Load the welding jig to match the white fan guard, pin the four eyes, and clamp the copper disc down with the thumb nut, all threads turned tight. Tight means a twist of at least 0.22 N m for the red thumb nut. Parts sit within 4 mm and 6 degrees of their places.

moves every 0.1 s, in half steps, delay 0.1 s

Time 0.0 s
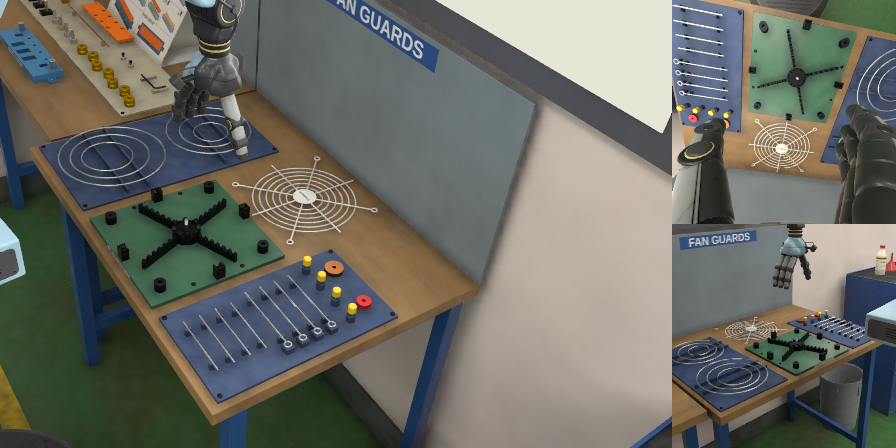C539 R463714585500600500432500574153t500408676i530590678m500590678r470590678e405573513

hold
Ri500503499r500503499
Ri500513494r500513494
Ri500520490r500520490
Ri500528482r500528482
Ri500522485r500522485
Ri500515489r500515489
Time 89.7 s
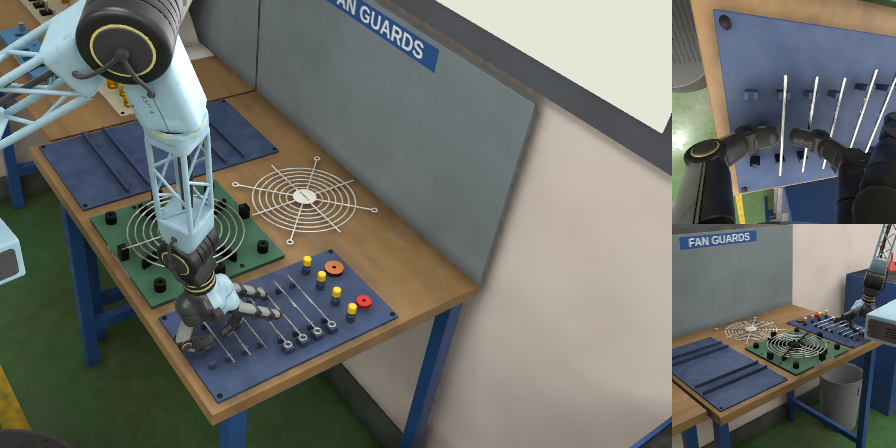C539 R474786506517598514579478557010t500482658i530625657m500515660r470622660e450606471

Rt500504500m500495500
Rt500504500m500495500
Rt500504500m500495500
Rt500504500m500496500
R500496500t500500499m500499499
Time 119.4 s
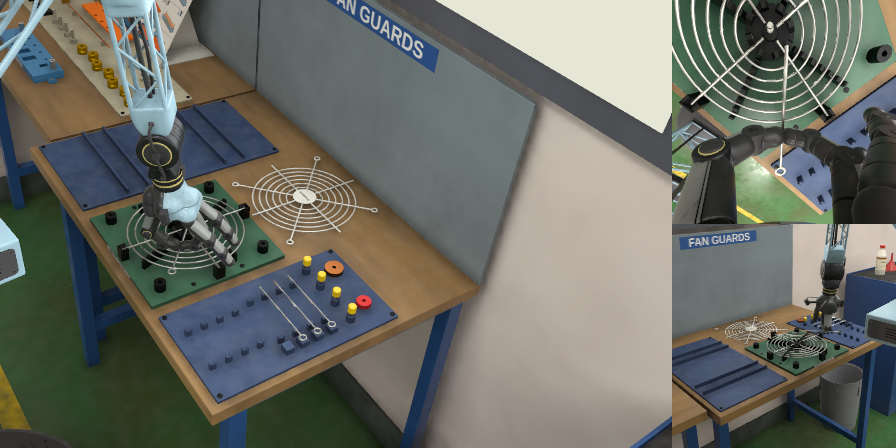C539 R446771556511599504599490487000t500488658i530607669m500507660r470609669e417591541

R490530508t500509494i500497502m500485490r500497501
R498514501
R500506502500500500500t500510493i500497502m500484489r500497502
R500502500t500511493i500497502m500483488r500497502
Ri500497502m500482488r500496502
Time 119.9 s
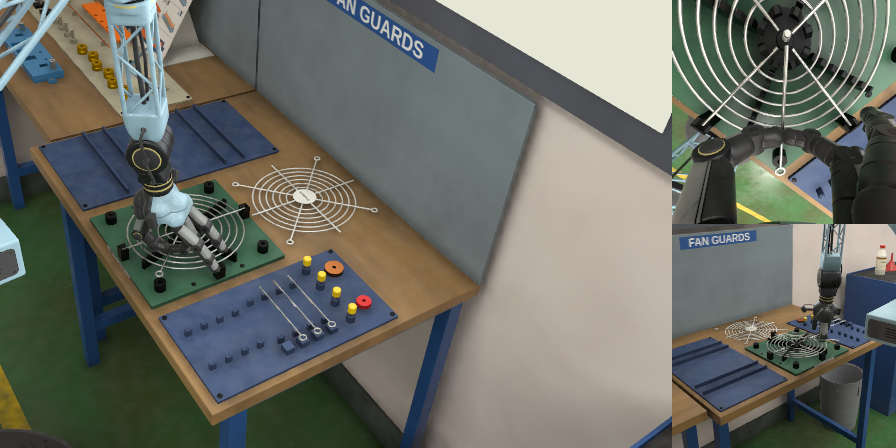C539 R443777558510599504598490483000t500488658i530604671m500507660r470605671e421594543

Ri500497502r500496502
Rt500512493i500497502m500481487r500496502
hold
Rt500513492i500497501m500480486r500497502
R500508498t500513491m500479485r500497501
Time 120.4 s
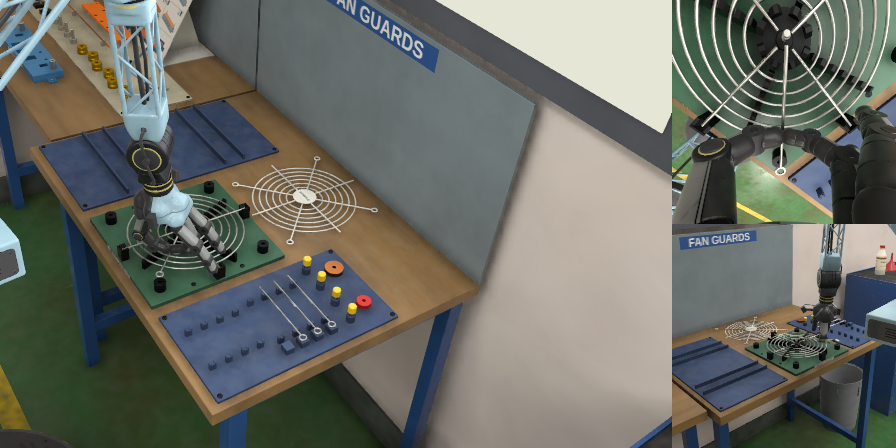C539 R443777558510599504598491483000t500488658i530600674m500507660r470599674e421594542

R501518496498500500500
R501522496i500497501m500478484r500497501
R500518500
R498510500
hold
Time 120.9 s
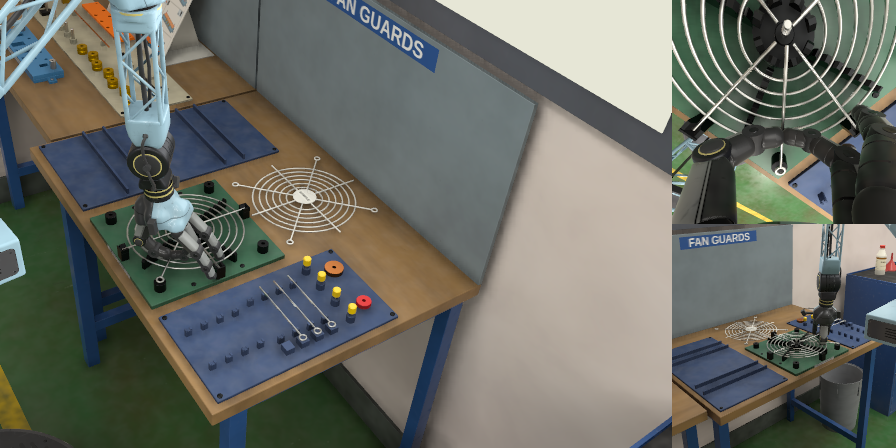C539 R443781557510599503598490483000t500488658i530596675m500507660r470596676e425598544

hold
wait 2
R502502500t500507496m500488493
Rt500499500m500499500
R500500500m500501500
Rt500499500
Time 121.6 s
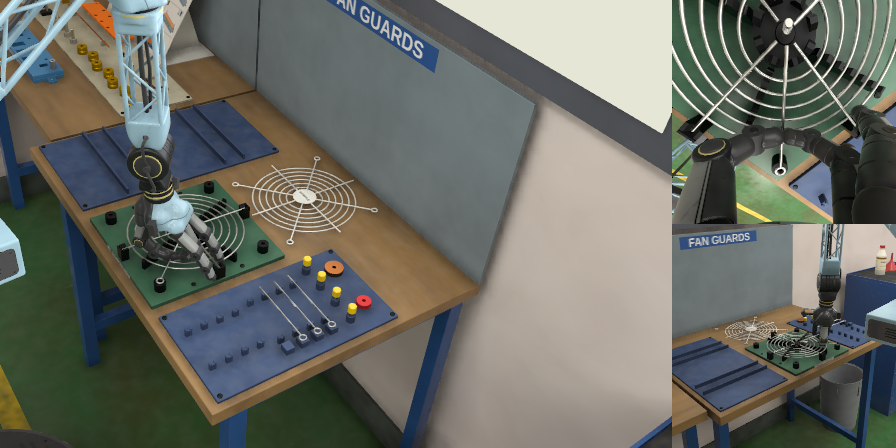C539 R443782557510599503598490484000t500488658i530596676m500507661r470596676e425598544

R500498500t500499500m500502500
R500496500t500498500i500504498m500503500r500504498
R500494500t500495500i500513493m500507500r500513493
R498490500t500492500i500520488m500509500r500517491
R500476500t500492500i500520488m500509500r500516490
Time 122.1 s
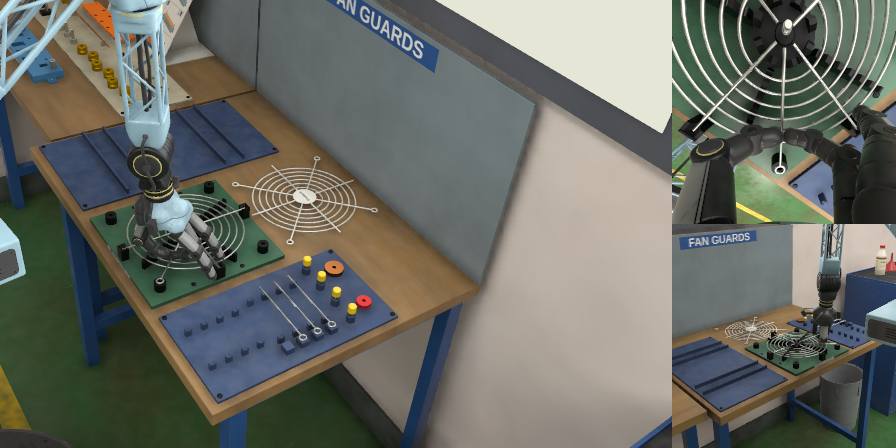C539 R443780557511599504598490484004t500485658i530603672m500511661r470603672e424597544

R505456497500498500500t500495500i500516489r500515490
R522428487500492500500i500510492r500512490
R546412474500484500500i500505495r500509493
R583430457498472500500i500504497r500504496
R609464443496462501500r500503497
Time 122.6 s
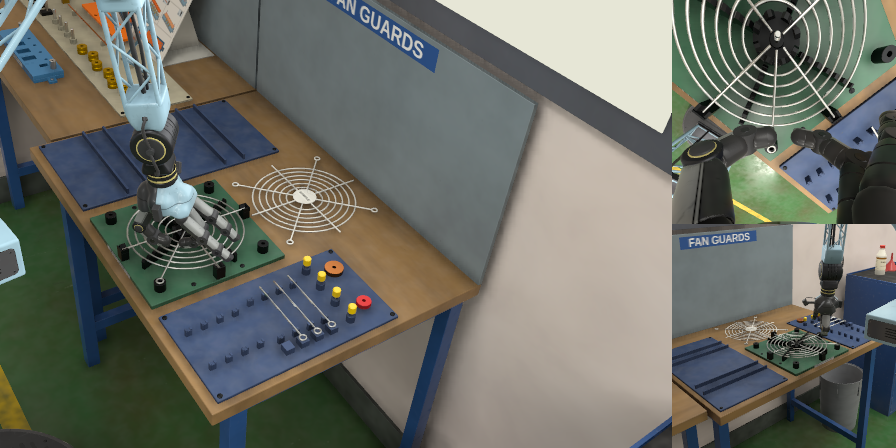C539 R449765554511599505599490491017t500479658i530623658m500519661r470621661e411585537

R624492434496460501500r500505496
R624498433496460501500r500503497
R622498432496458499500r500505496
R624500433499458498500r500502498e567526441
R624504434499458498500e567530439
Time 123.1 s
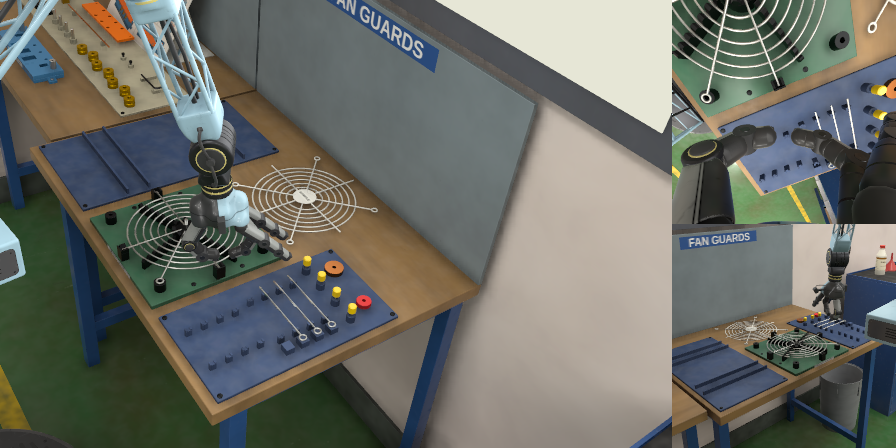C539 R479763538508600505596491528018t500478658i530625657m500519661r470624658e428589523

R620510433499460498500
R603530444499466498500
R582552455499472498500
R552568474499482498500
R529570485499490498500
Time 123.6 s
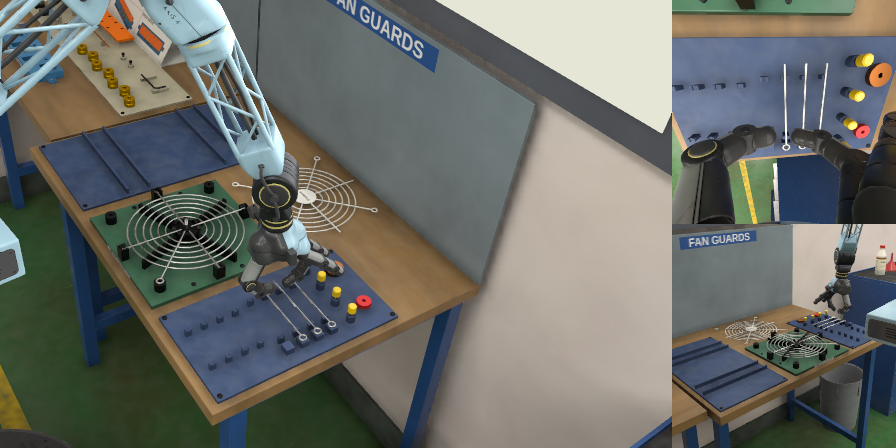C539 R506770524507600506582491556018t500478658i530625657m500519661r470625657e445602511

R509552496
R502530499
R500512500
hold
hold
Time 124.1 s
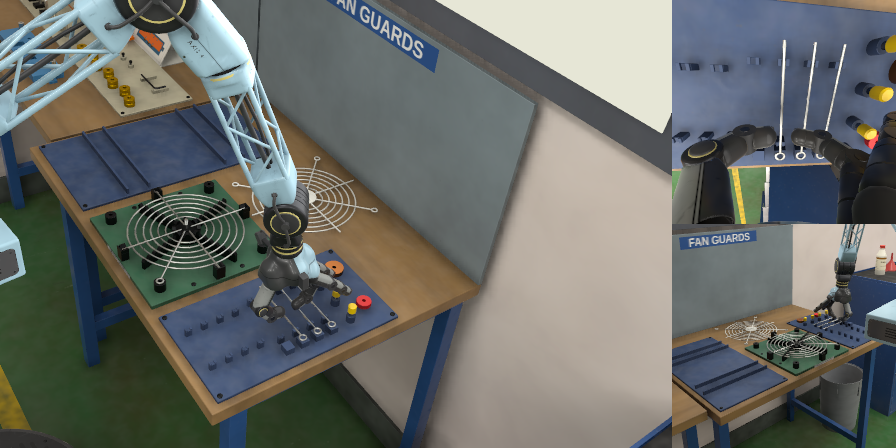C539 R508780522508600505581490558018t500478658i530625657m500519661r470625657e450608510

hold
R500512502
R499526504
R500534502
R498528500
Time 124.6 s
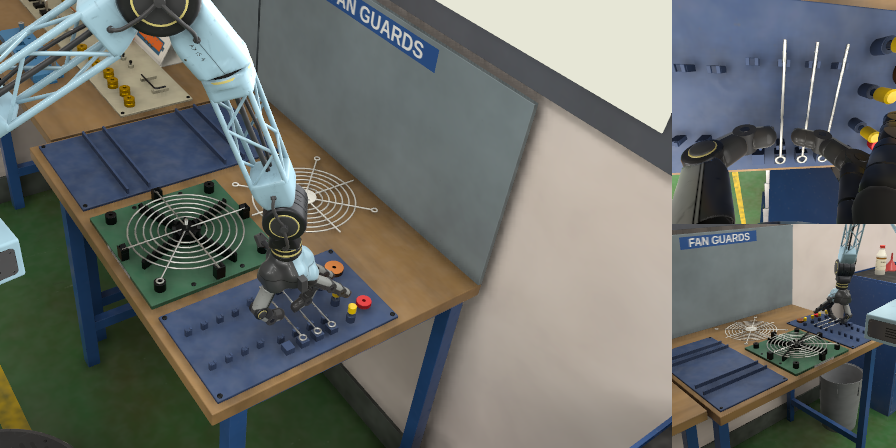C539 R508783523508600505581490558018t500478658i530625657m500519661r470625657e453611510

R498514500
hold
hold
R500502500500498500500
hold
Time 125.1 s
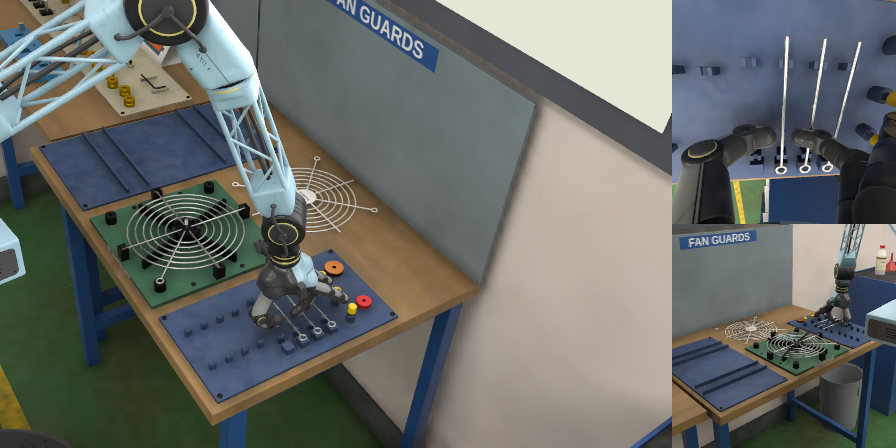C539 R508786523508600506581490558017t500478658i530625657m500519660r470625657e454612510

Rm500501500
Rt500504500m500496500
Rt500505500m500495500
Rt500505500m500495500
Rt500504500m500495500
Rt500504500m500495500
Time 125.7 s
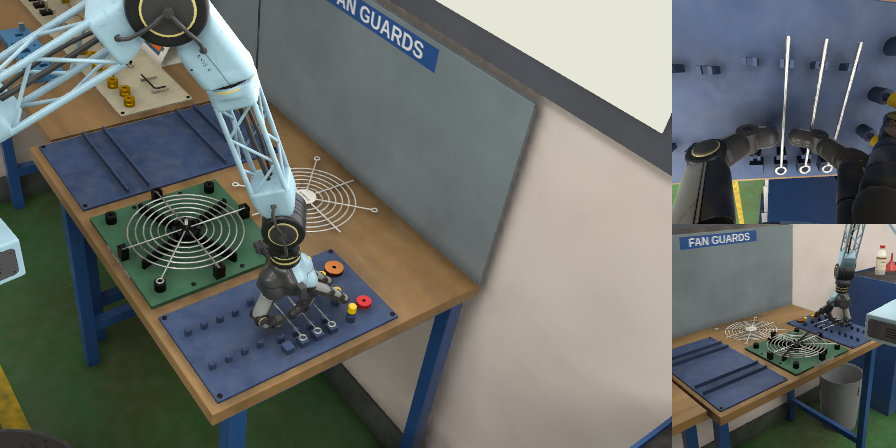C539 R508786523508600506581490558008t500483658i530625657m500514660r470625657e454612510

Rt500504500m500495500
Rt500504500m500495500
Rt500505499m500496500
R500496500t500502498m500496498r500499501
R500490500t500506495i500496503m500488492r500494505
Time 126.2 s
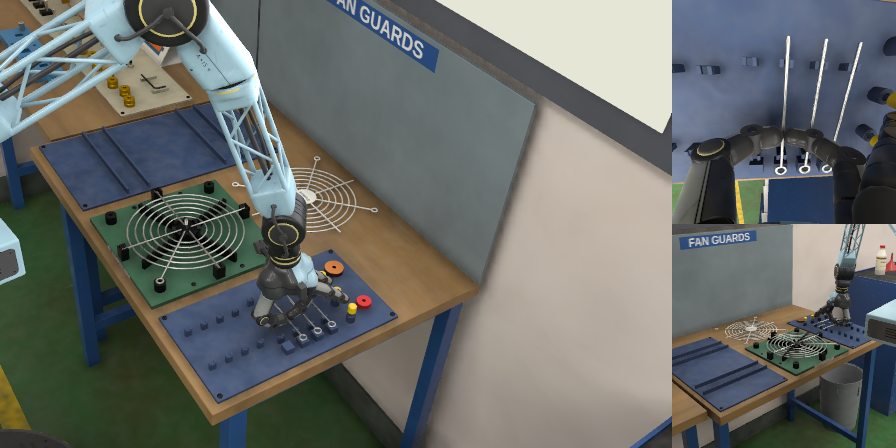C539 R508786523508600506581490558000t500487659i530625657m500509661r470625657e454612510

R500476500t500508494i500493506m500486490r500493506
R500460500t500506496i500493506m500490494r500493506
R492440515500496500500i500492506m500489494r500492506
R478426540502486500500t500507496i500492506m500488493r500492506
R461436573502472500500
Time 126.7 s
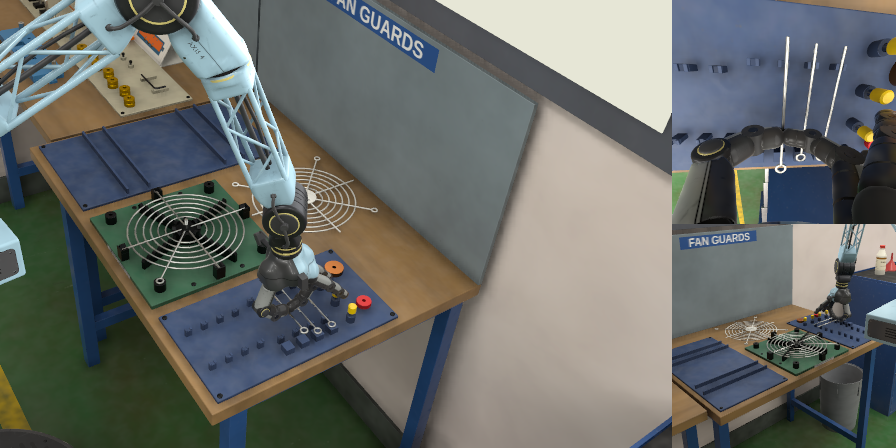C539 R507777524508599506579490560000t500488657i530616664m500507659r470615665e447603511

R446464600501460502500t500508496i500493504m500487492r500494504
R437492618501454504500
R434502623503452505500t500509495i500495503m500486491r500496503
R434500623503452505500i500495503m500485490r500495503
R434498623503452505500t500510494i500495503m500483489
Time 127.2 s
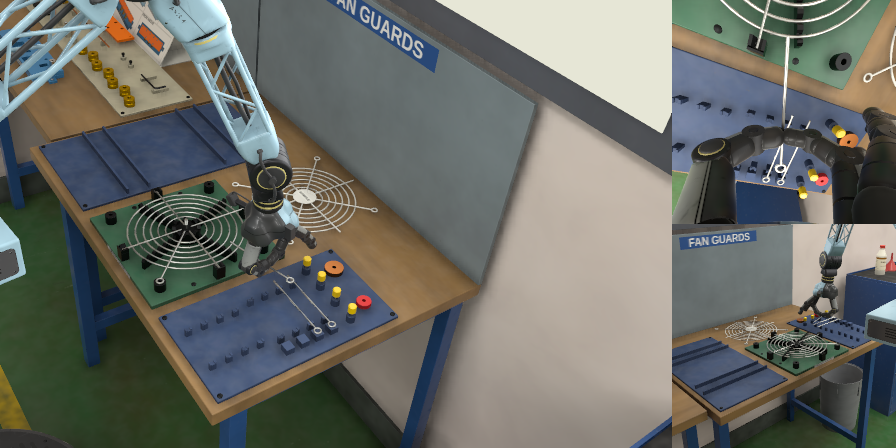C539 R492770551503599510553490584000t500488658i530607670m500507660r470608670e440600520

R437500620503454505500t500511494i500495503m500482489r500498501
R443504609501458504500i500496502m500482488r500498501e489512551
R454514585501468504500t500511493i500496502m500481487r500497501e496518547
R468530560501478502500e508526535
R483536533501488502500t500512492i500497502m500479485r500496502e515528520
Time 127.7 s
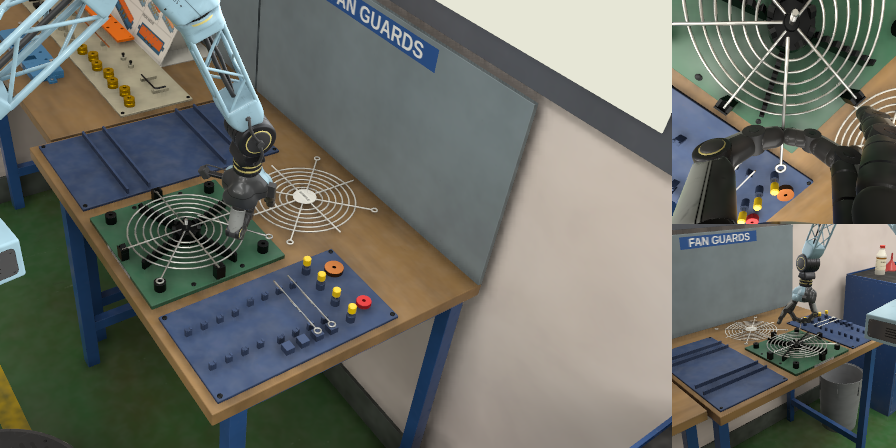C539 R478772578496599510521491597000t500489658i530600673m500507660r470602673e438603532

R493530511502494500500t500513492i500497502r500495502e516522510
R497514503
R498506500i500497501m500478484r500495502
hold
hold
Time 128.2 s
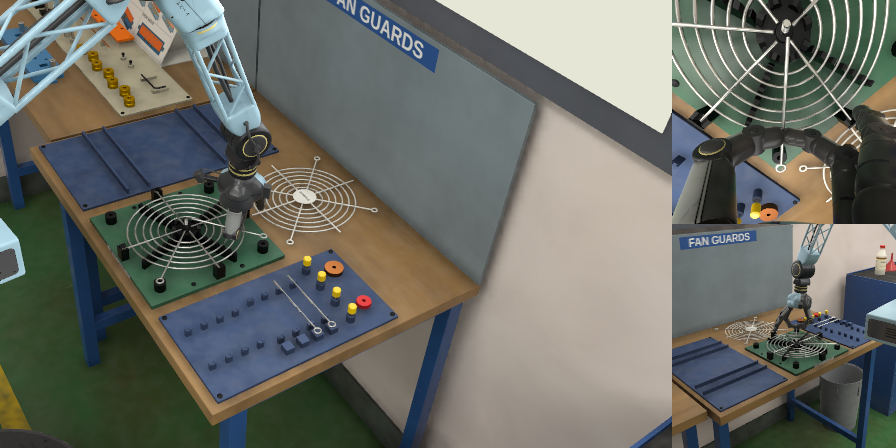C539 R476777580495599511517490598000t500489658i530596676m500507660r470596675e440606534

hold
R500510498
R500520498
R500524498
R500518500
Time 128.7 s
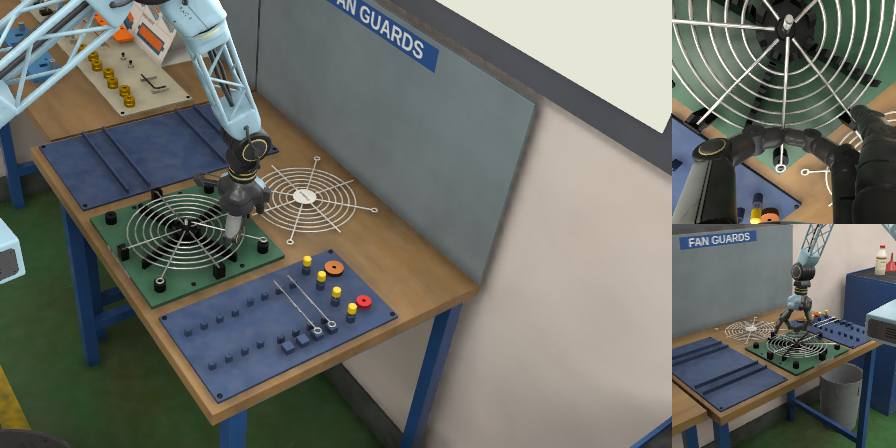C539 R476781580495599511517490598000t500489658i530596676m500507660r470595676e442609534

R500512500i500499501
hold
hold
hold
R500502500498500500500
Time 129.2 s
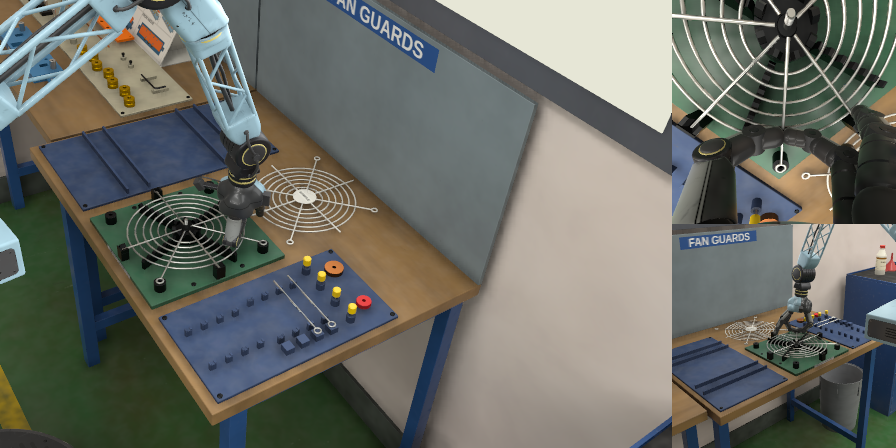C539 R476781580495599512517489598000t500489658i530596676m500507660r470595676e443610534

hold
Rt500507496i500499500m500487492
Rt500501500i500499500m500498500
R500502498t500499500i500499500m500501500
Ri500500501
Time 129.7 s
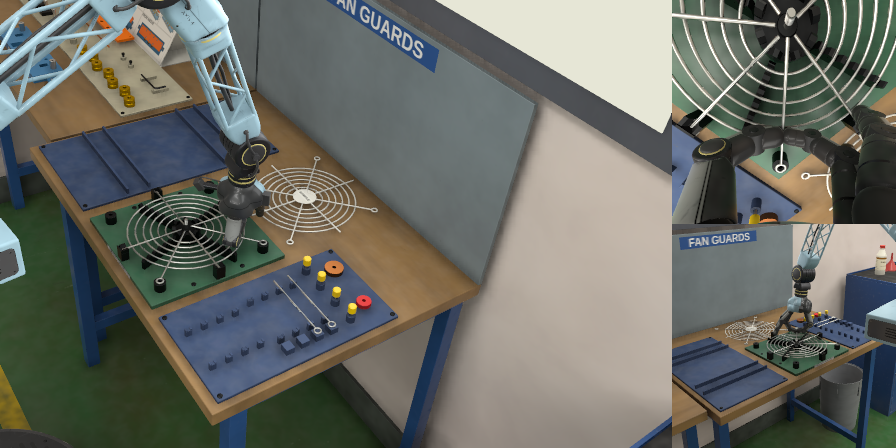C539 R476782580496599511516489598000t500488659i530597675m500507661r470595676e443610535

R500500500t500499500m500502500
R500498500t500498500i500499501m500502500
R500496500t500495500i500499500m500505500
R500496500t500492500i500506497m500509500r500514493
R500486500t500492500i500519488m500509500r500517491
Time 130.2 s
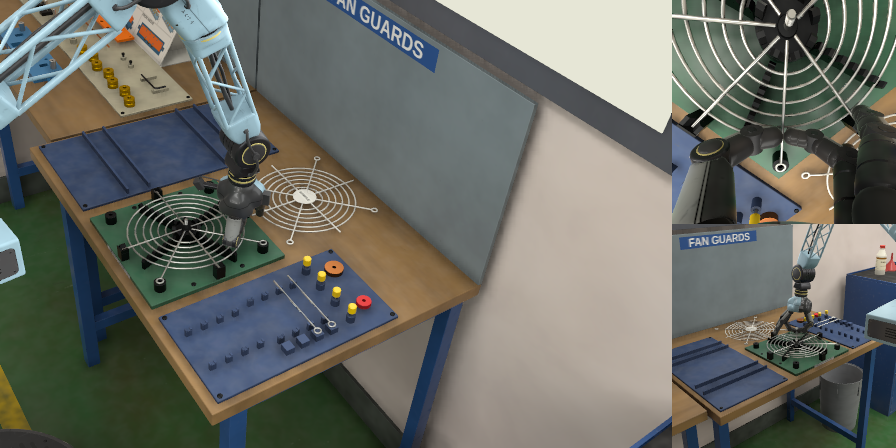C539 R476781580496599511516490598008t500483658i530599675m500514661r470601673e442609535

R502468500i500518489r500521488
R509442490500506500500i500517489r500516489
R523418467500516498500i500513490r500512490
R545418437499528498500i500510492
R567446408499540498500r500505496
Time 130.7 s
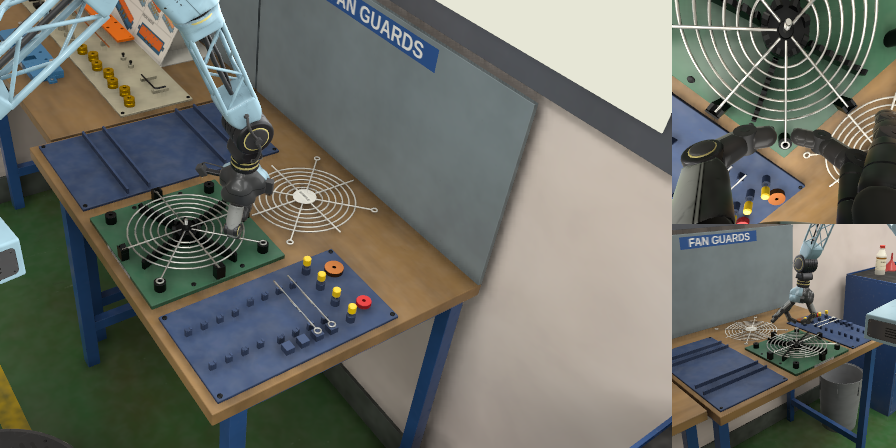C539 R481766574498599511526490596017t500479658i530622659m500519661r470619662e436598528

R579482390498548500500r500503497
R588500382499552498500
R588502382497552497500r500505496
R585502385497552495500r500508493
R579514392497548497500
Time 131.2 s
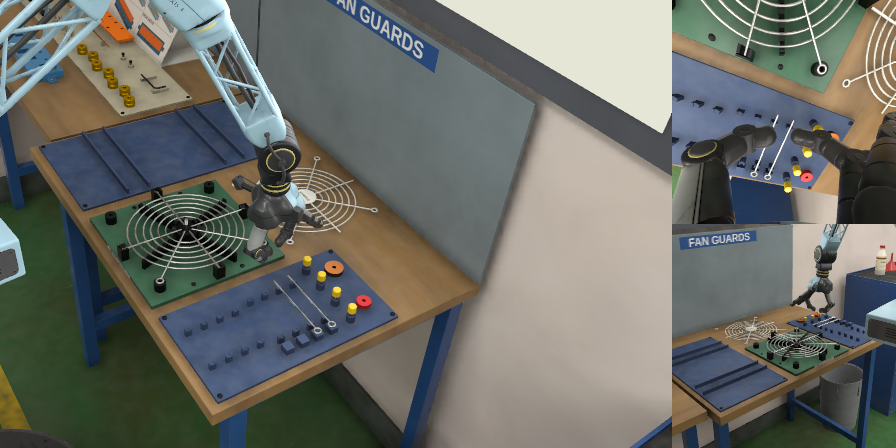C539 R502764546505599509565490576017t500478658i530625657m500519661r470621661e440598517

R569536406497542497500r500504496
R551556430497530497500
R531570460499518498500
R513564481499510498500
R504544493
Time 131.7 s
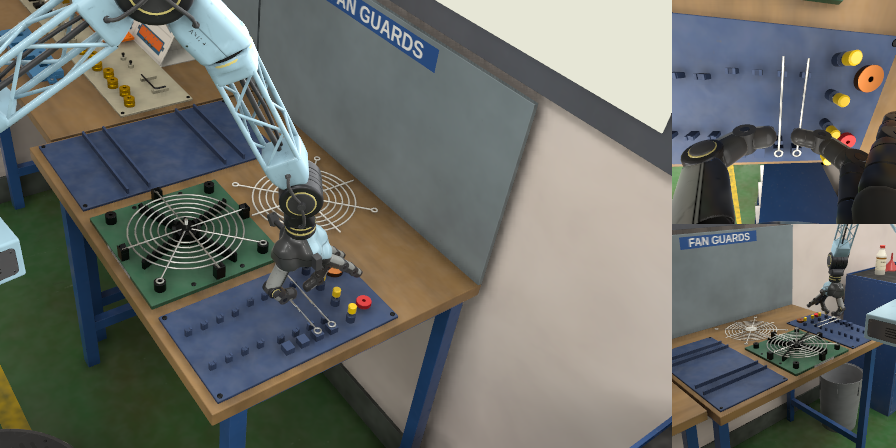C539 R514778529508600506581490557017t500478658i530625657m500519661r470624657e450609514

R500520500
R498506500
hold
R500500500
hold
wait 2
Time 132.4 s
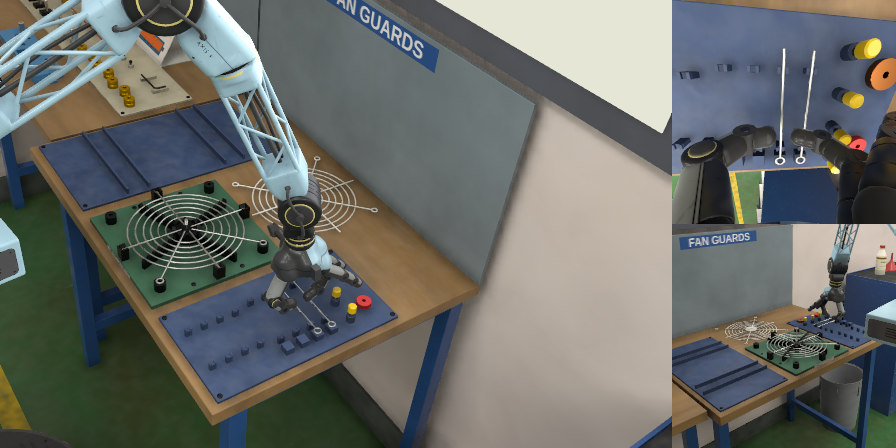C539 R514780529508599506581490558017t500478658i530625657m500519661r470625657e452610514

R500514500500498500500
R500526500
R500532500
R500526500
R500514502
hold
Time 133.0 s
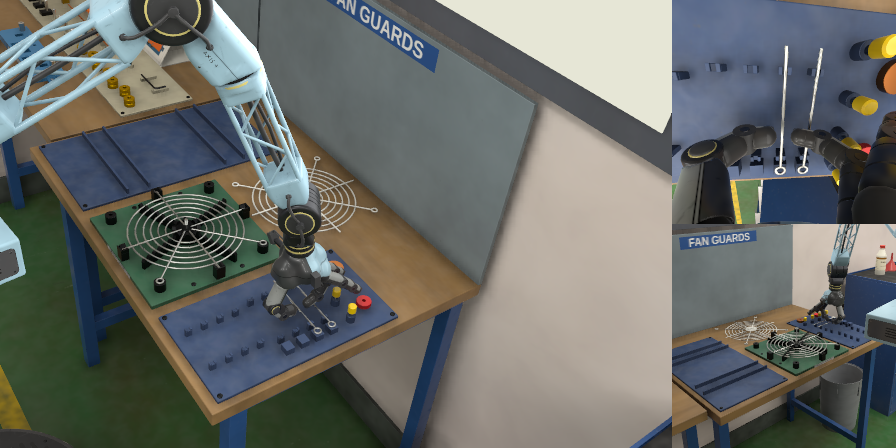C539 R514786529508600506581490558017t500478658i530625657m500518661r470625657e455615515

R500502500
Rm500501499
R500500500
Rt500504500m500496500
Rt500506499
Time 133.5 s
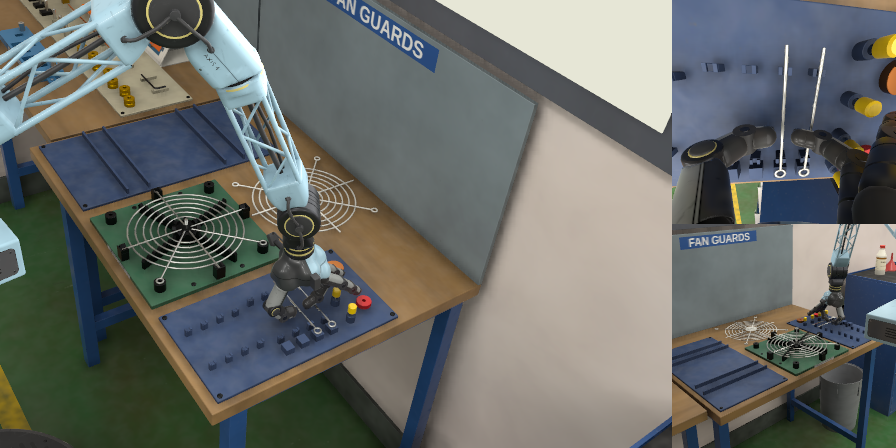C539 R514786530508599506581490558017t500479658i530625657m500519660r470625657e455615514

hold
Rt500504500m500495500
Rt500503500m500495500
Rt500503500m500495500
Rt500504500m500495500
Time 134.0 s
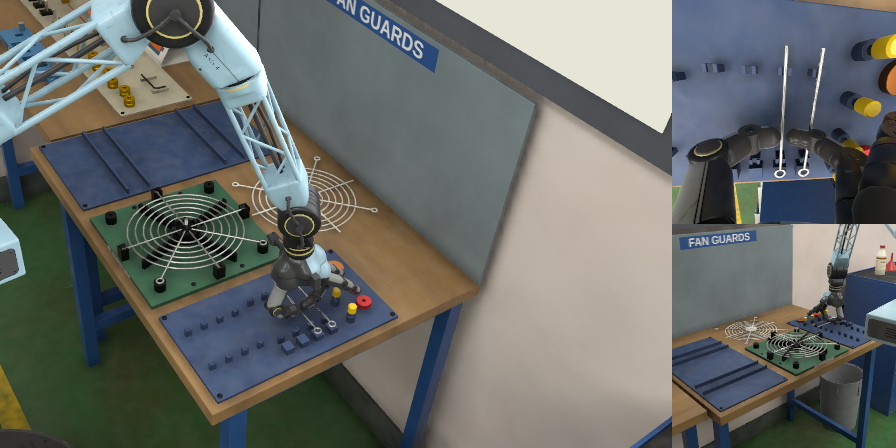C539 R514786530508599506581490558003t500485658i530625657m500511660r470625657e455615515

Rt500504500m500496500
R500498500t500500499m500499500
R500492500t500502498i500499501m500496497r500498502
R500476500i500497502r500495504
R500456500t500503498i500496503m500495497r500494505
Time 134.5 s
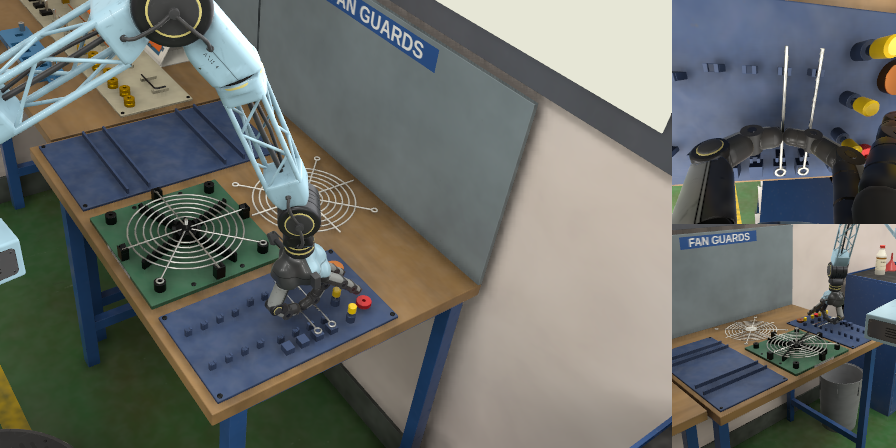C539 R514784530508600506581490558000t500487657i530623658m500507659r470623658e454613514

R491438512500490500500t500503499i500497503m500495498r500494505e464456505
R473428532500472500500t500504499i500494505m500494498r500495504
R456438559500452502500t500504498i500493505m500494497r500495504
R441464578501436502500t500504498i500495504m500493497r500495504
R432492590501426504500t500505498i500496503m500492496r500495503
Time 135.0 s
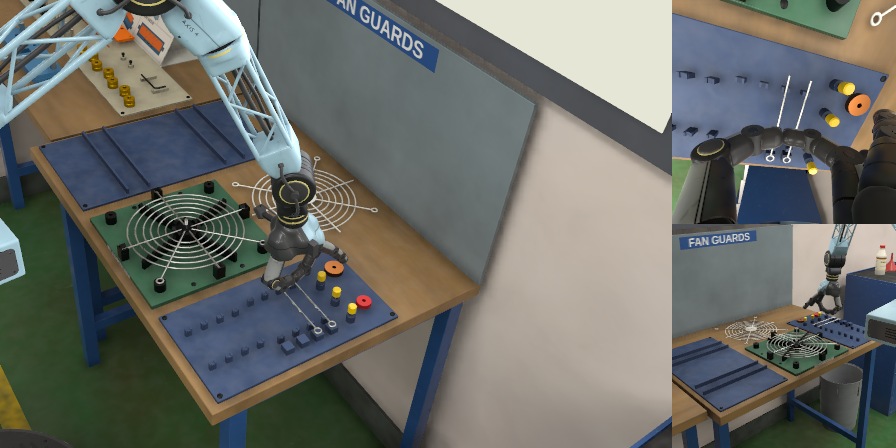C539 R506770540506599508560490579000t500488657i530615665m500506659r470615665e444602515

R431502594501424502500t500504498i500492505m500494497r500492505
R430500596501424502500t500501499m500499499r500492505
R428498595501424502500
R429500593501424504500t500500499m500499499r500499501
R429500593499424504500i500501500r500502499
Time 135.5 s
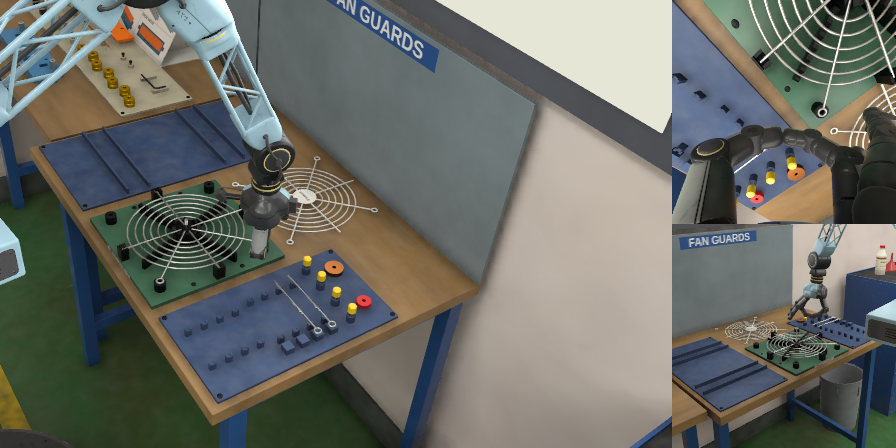C539 R488770564498600510497490599000t500487657i530607669m500507660r470606670e443602519

R431500594499426504500i500502499r500503498
R429500593499426504500i500502499
R431502594501426504500r500502499
R431500594501424502500t500501500i500501499
R431500594500424502500
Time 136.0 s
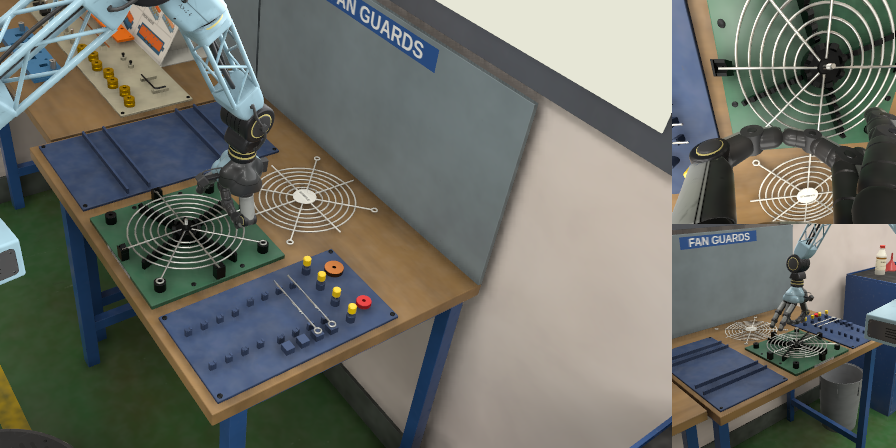C539 R470770587490599505436490576000t500487657i530609669m500507659r470610668e442605528

R428500595498424501500e490520557
R431502592498428501500e489522559
R438502583500434502500e491524553
R450512566500448502500
R465530549500462500500
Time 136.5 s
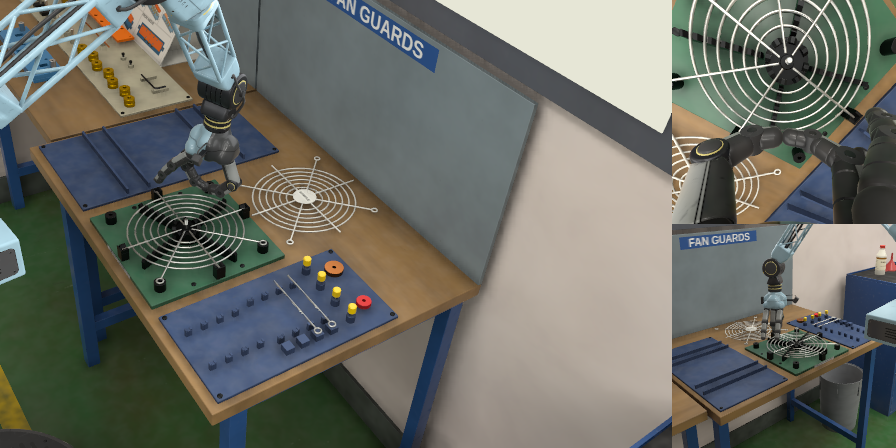C539 R454771608489599497404490527000t500487657i530610668m500507659r470610668e440611542

R479538528500478500500
R491530512
R498514501t500502499m500498499
R500506500500500500500
R500502500
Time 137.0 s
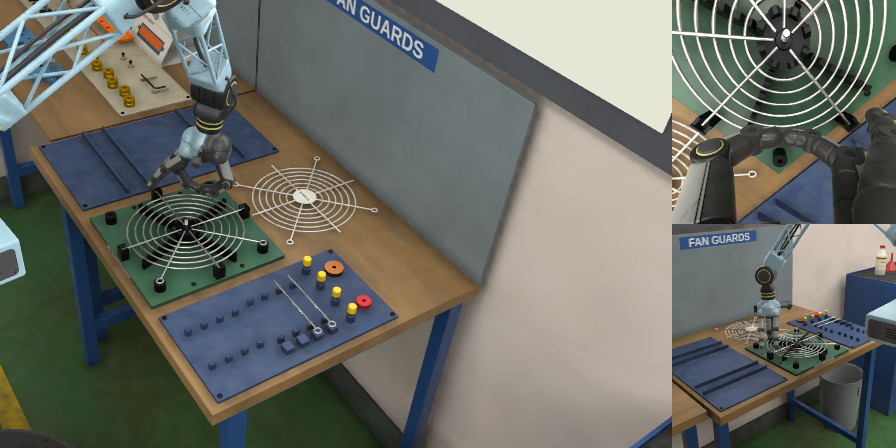C539 R451777612489599495402490517000t500487657i530610668m500507659r470610668e441616547

hold
hold
hold
hold
R500480498t500501500i500502499m500499500r500502499
R504456491500506500500t500497500i500507495m500505500r500507495
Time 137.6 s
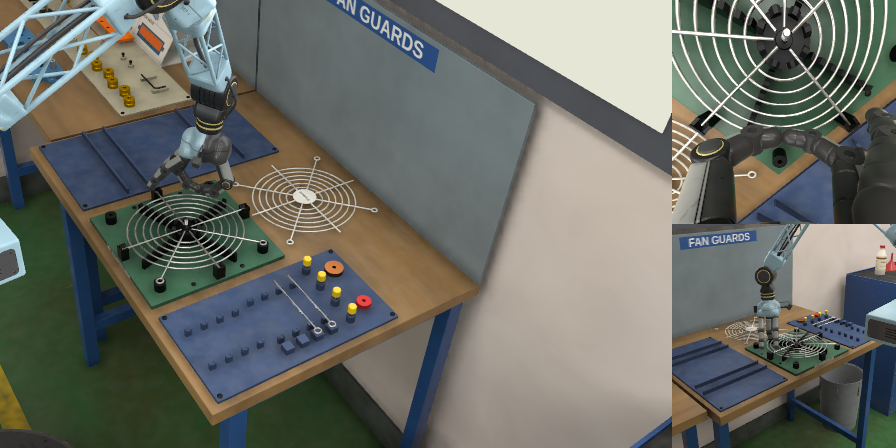C539 R451776612489599495402490517000t500487657i530610668m500507660r470611668e441616546

R522428470502524500500t500492501i500512492m500511501r500512491
R543420445502544500500t500491500i500512491m500512500r500511491
R565440415504568501500t500493500i500509493r500509493
R578470394504584501500t500497500m500503500
R585492383503592503500
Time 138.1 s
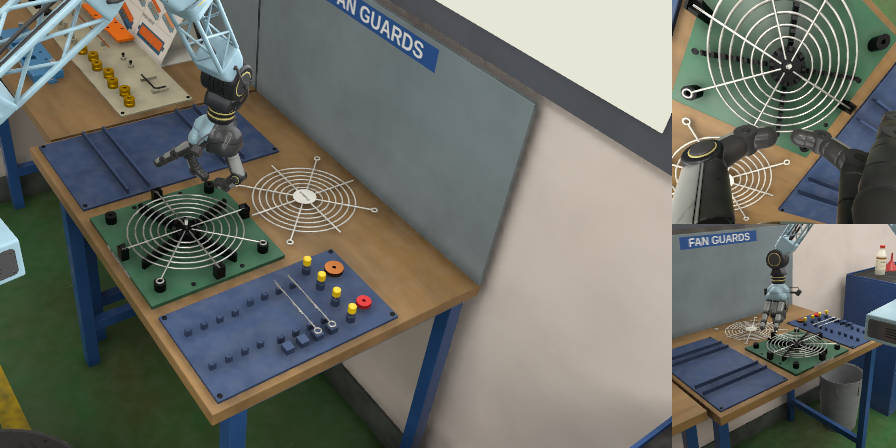C539 R463761597489599503419489557018t500479658i530625657m500519660r470623658e438602530

R590498382504594501500
R587500384502594500500
R585500385502594499500
R587500386502594499500
R587500384501592496500
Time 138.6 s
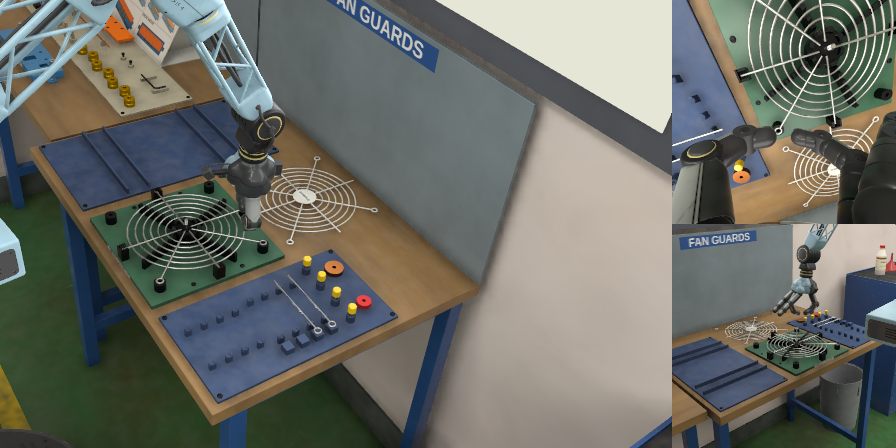C539 R485761568495599513488486598017t500479658i530625657m500519660r470625657e440597514

R585500383501592496500
R584502387501592496500
R582508389501590496500
R577518398499584496500
R562540417499568496500
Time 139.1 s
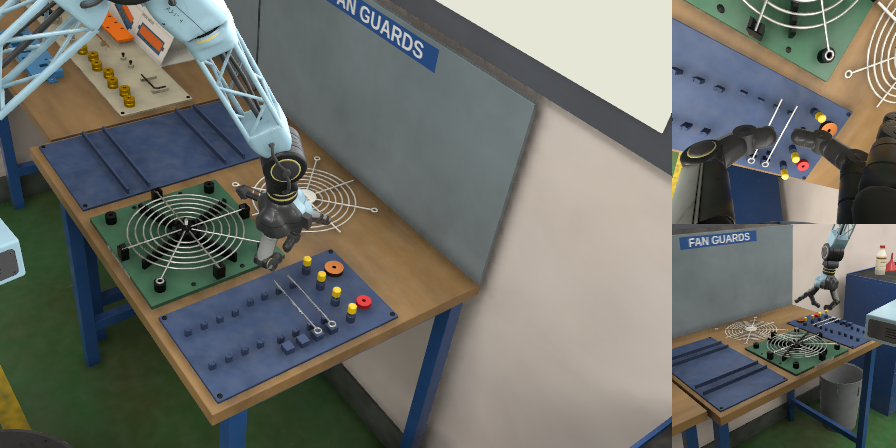C539 R507763539508599513562485577017t500479658i530625657m500519660r470625657e441597508

R549562438499552498500
R531574460499532498500
R516572479499516498500
R503552495499506498500
R500530500
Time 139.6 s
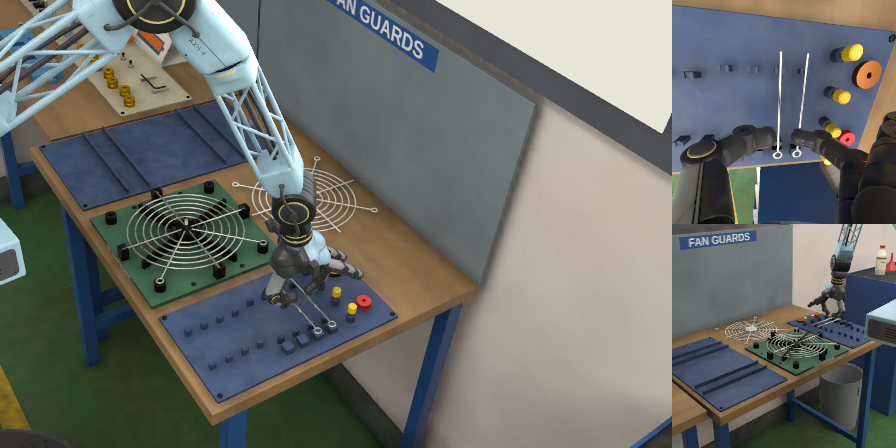C539 R514779530512599510581484557017t500479658i530625657m500519660r470625657e451609509

R500512502
hold
hold
hold
R500514502498498500500
R498528500499496498500
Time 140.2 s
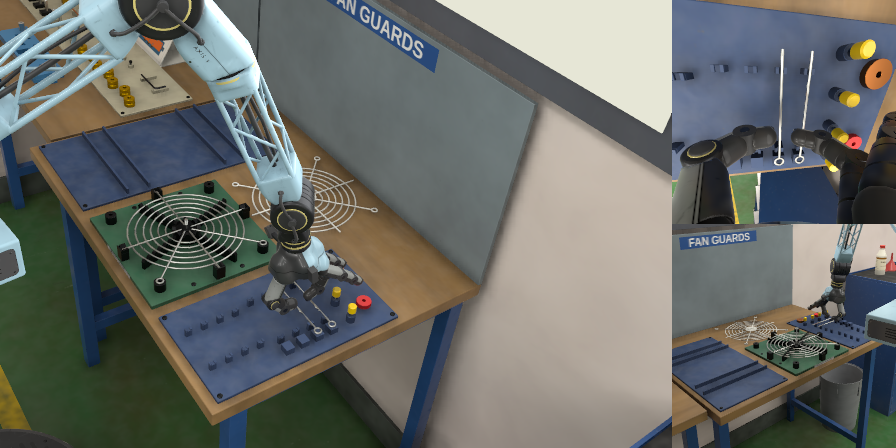C539 R514780530513599509581484557017t500479658i530625657m500519660r470625657e452610510

R498536500
R498528500
R500518500
hold
hold
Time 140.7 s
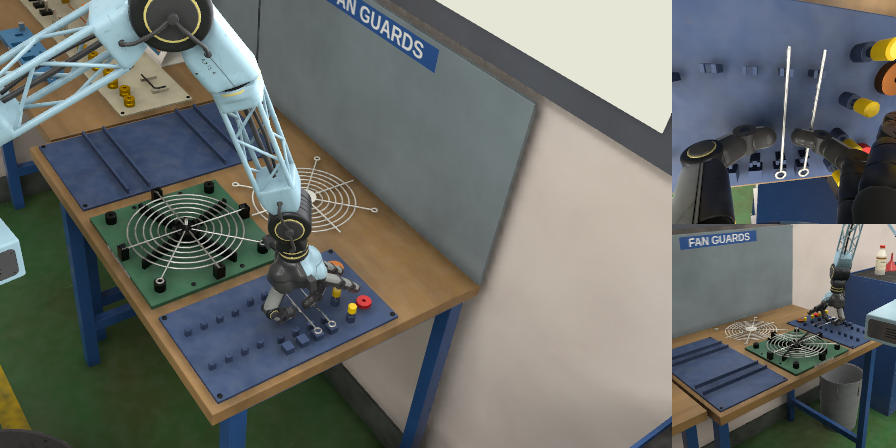C539 R514787530514599509579484559017t500479658i530625657m500518659r470625657e455614510

Rm500501501
hold
Rt500505500m500497501
Rm500496500
Rt500505500m500495500
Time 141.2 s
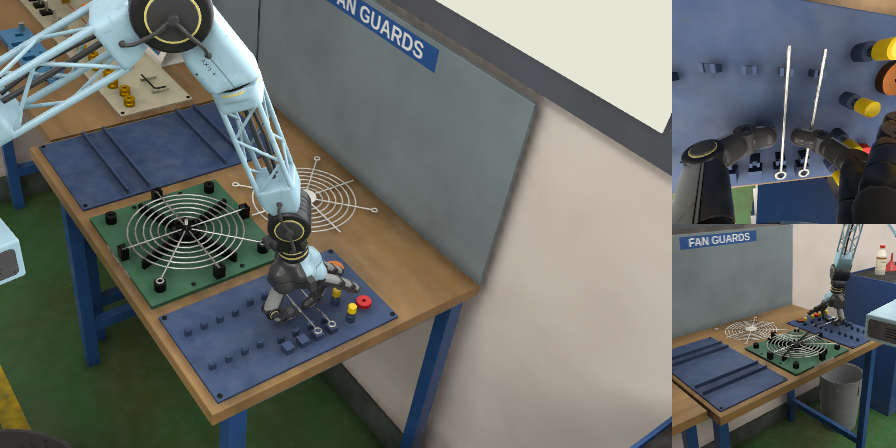C539 R514787530514599509579483558012t500481658i530625657m500516660r470625657e455614510

Rt500504500m500495500
Rt500503500m500495500
Rt500503500m500495500
Rt500504500m500495500
Rt500504500m500496500
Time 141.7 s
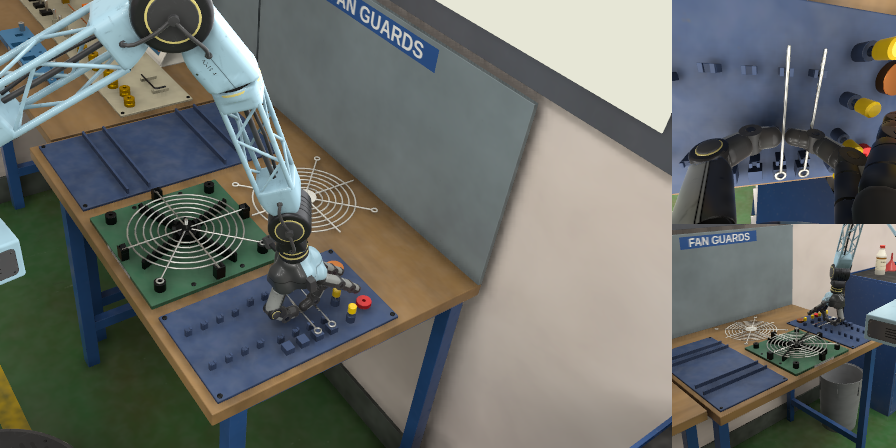C539 R514787530514599509579484558001t500486658i530625657m500510661r470625657e455614510

Rt500502498i500499500m500496497r500499501
Rt500506495i500496503m500488492r500494505
Rt500511492i500493506m500481486r500493506
Rt500512492i500492506m500480486r500493506
R500496500t500512493i500492506m500480488r500492506
R500490500t500512493i500492506r500492506
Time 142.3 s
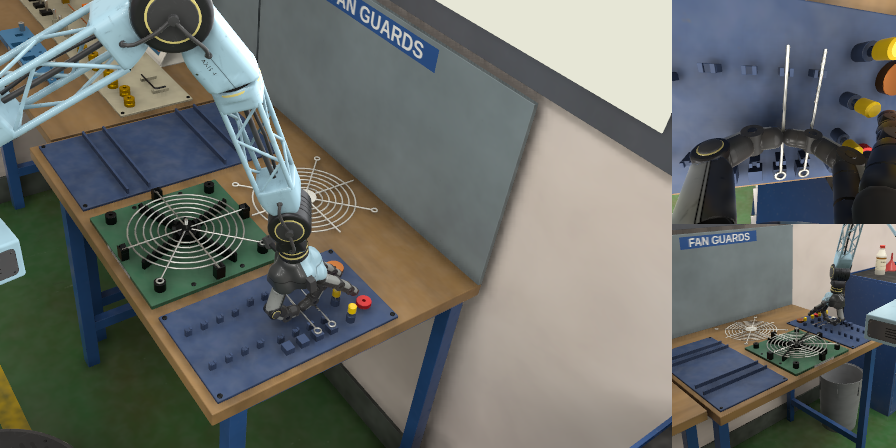C539 R514786530514599509579484558000t500488656i530617663m500506656r470618663e455614510

R500480502t500508496i500492505m500486492r500492506
R500460500t500506497i500492505m500489494r500492505
R491436512500490500500t500504498i500492505m500493496
R476422531500474502500t500502499i500496503m500497498r500499501
R457432557499454504500t500500501i500502499m500500499r500502499e455448505
